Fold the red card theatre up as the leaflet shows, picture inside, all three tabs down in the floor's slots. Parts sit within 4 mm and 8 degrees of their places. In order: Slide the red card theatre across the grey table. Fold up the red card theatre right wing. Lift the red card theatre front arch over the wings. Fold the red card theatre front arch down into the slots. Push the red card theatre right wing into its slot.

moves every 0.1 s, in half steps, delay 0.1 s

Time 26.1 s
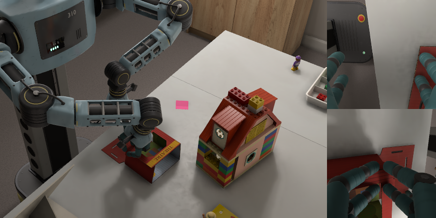C542 R483749483474593525431464563004t519490631i519510631m481509631r481490631e422688464 L468767534498600502574503433100t519559631i519442631m481442631r481559631e521684581

R480500517496500495500 L500516500
R473498524492500494500m500501501
R467498529491500492500 L500514500t500499501r500499501
R464498531488500489500m500503501
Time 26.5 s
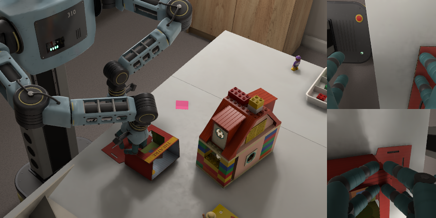C542 R479748486477595521430469564004t519490631i519510631m481508631r481489631e418687461 L468768533499600501575501433100t519559631i519442631m481442631r481559631e521684581

R462500533483500480500m500503501
R464504531476500473500m500502500
R464510531471500467500r500502500
R466514532467500465500 Lt500498501
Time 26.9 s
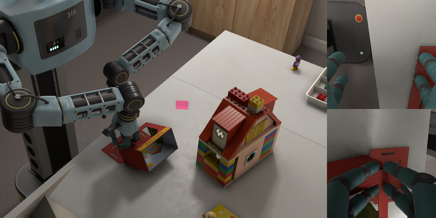C542 R474749491490599509427486567004t519490631i519510631m481510631r481489631e410686456 L468768533499600500575501433100t519559631i519442631m481442631r481558631e521684581

R468518530466500463500 Lr500499501
R470520529466500463500
R470522529467498462500r500502500
R471526528467498462500
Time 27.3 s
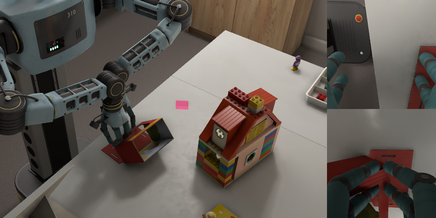C542 R469751495511599490427515567003t519490631i519510631m481510631r481489631e405685453 L468768533499600500575501433100t519559631i519442631m481442631r481559631e521684581

R473528526466498461500r500502499 Lr500498501
R474532525466500461500r500503499 Lt500497501
R478534524466500461500
R480534523464500462500 Lr500497501
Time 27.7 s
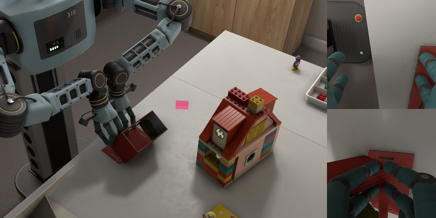C542 R465756499531591471433542561003t519490631i519510631m481510631r481489631e406688454 L468768533499600500575501433101t519559631i519442631m481442631r481559631e521684581

R483534520467500465500 Lt500496501
R483530517470500468500
R489522512480500477500r500503499 Lr500496501
R495512507488500486500 Lt500495501
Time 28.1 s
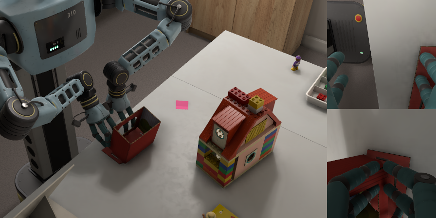C542 R463760501547578457443563553003t519490631i519510631m481510631r481489631e410694458 L468768533499600500574501433101t519559631i519442631m481442631r481560631e521684581

R498506501t499499500
Lr500495501
Lt500495502r500495502
Lt500494502
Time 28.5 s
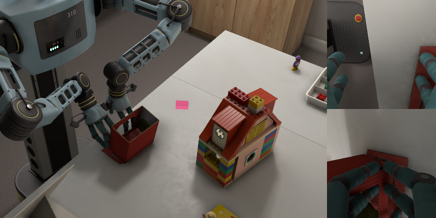C542 R463761502549575456445566551003t518490631i519510631m481510631r481489631e411695458 L468768533499600500574501433101t519559631i519442631m481442631r481559631e521684581

R500504500r500504499
R500510500497500497500 Lr500494502
R498516501495500494500t500498500e515500508
R496518501489500491500e531492518
R497518503488500489500e541486523 Lt500493502
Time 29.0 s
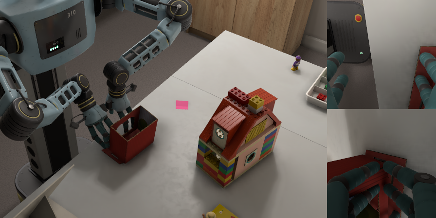C542 R462763502551573454447568550004t518490630i519510631m481510631r481490631e413695460 L468768533500600500574501433101t519559631i519442631m481442631r481559631e521684581

R497518503488500489500r500504498e545484527 Lr500493502
R498514501492500491500e538482523
R498510501t500498501
hold
